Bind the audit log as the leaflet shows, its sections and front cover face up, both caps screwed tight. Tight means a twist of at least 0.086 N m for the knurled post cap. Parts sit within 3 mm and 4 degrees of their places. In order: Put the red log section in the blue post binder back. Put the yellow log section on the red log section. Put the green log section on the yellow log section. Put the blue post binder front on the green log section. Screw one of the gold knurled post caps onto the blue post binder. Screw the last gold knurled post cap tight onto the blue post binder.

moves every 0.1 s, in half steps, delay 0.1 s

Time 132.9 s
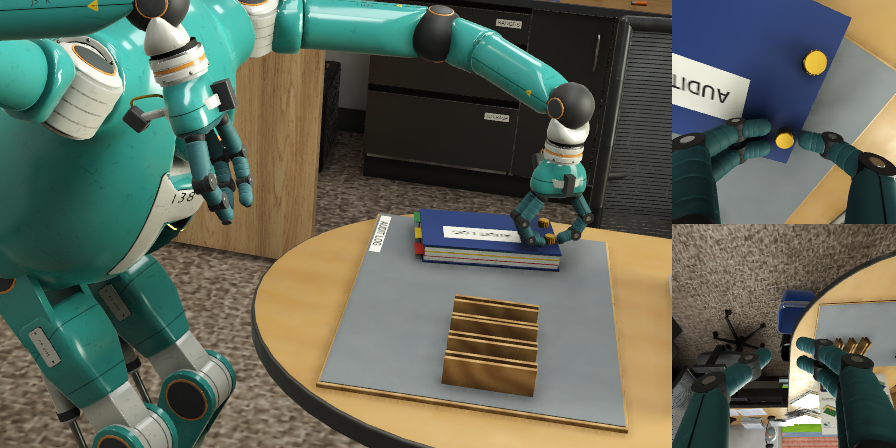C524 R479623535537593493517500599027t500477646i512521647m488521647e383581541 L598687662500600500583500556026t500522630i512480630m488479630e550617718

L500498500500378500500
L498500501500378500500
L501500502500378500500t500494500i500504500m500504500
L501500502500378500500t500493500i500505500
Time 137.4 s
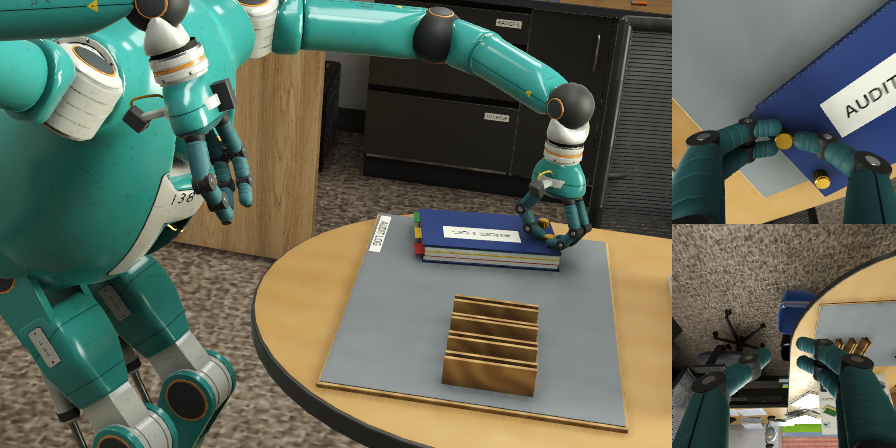C524 R479623535537593493517500599027t500477646i512521647m488521647e383581541 L598687662500600500421500562014t500518629i512489631m488486631e550619718

L502498499500392500500t500504500i500488500
L502498499500380500500t500501500
L500500500500378500500i500497500
L500500500500378500500
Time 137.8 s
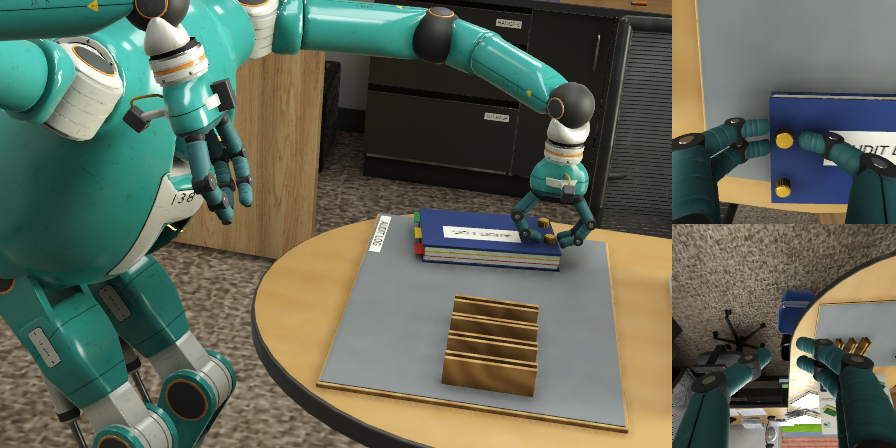C524 R479623535537593493517500599027t500477646i512521647m488521647e383581541 L599687662500600500402500482026t500522629i512478631m488480631e550619718

L500500500500380500500i500502500
L500500500500380500500
L500500500500378500500
L501500502500378500500e500492500
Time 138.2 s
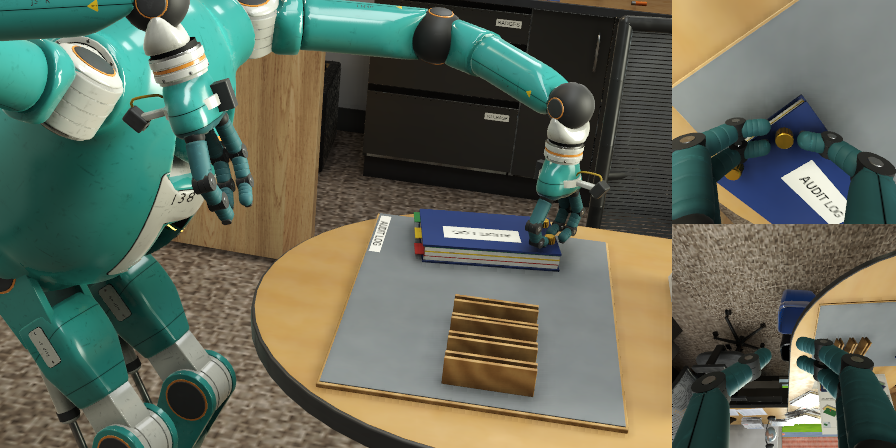C524 R479623535537593493517500599027t500477646i512521647m488521647e383581541 L599687662500600500452500412025t500522629i512480631m488480631e550619718

L501500502500380500500
L500498500500380500500
L498500501500378500500
L498500501500378500500
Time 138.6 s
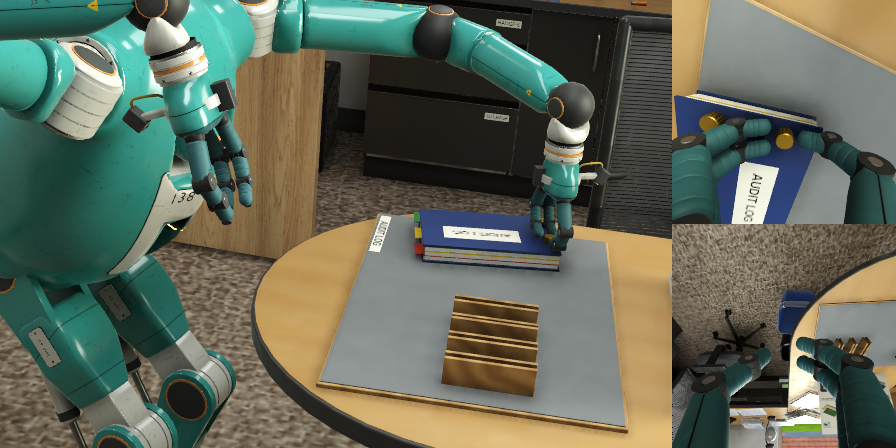C524 R479623535537593493517500599027t500477646i512521647m488521647e383581541 L599686662500600500538500408025t500522629i512480631m488480631e550618718

L501500502500380500500
L500498500501380502500
L500498500501378502500
L499500498500378500500
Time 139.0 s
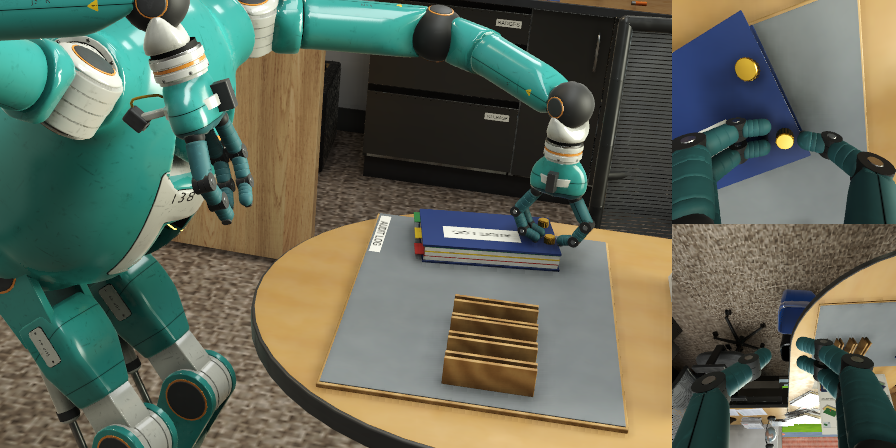C524 R479623535537593493517500599027t500477646i512521647m488521647e383581541 L599686662500600500596500472025t500522629i512480631m488480631e550618718

L498500501500378500500e501492502
L498500501500380500500
L500498500500380500500
L500500500500378500500
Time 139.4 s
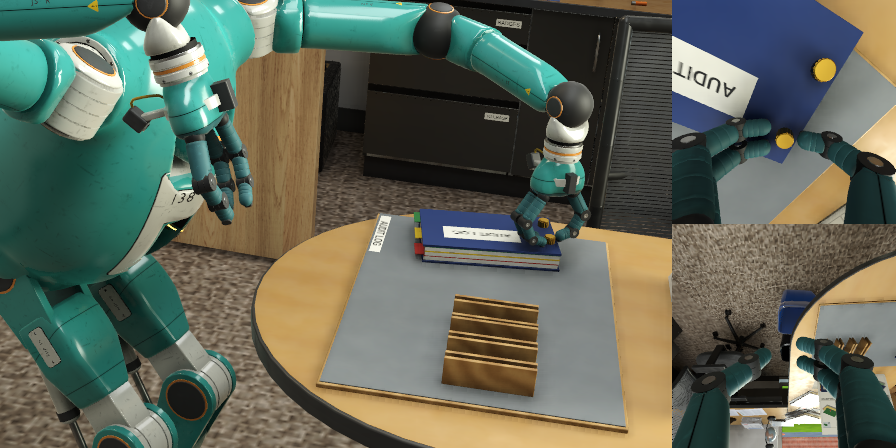C524 R479623535537593493517500599027t500477646i512521647m488521647e383581541 L598686662500600500582500557025t500522629i512480631m488480631e550617718

L500500500500378500500
L500500500501378502500
L500500500501380502500t500495500i500505500m500505500
L502500499500380500500
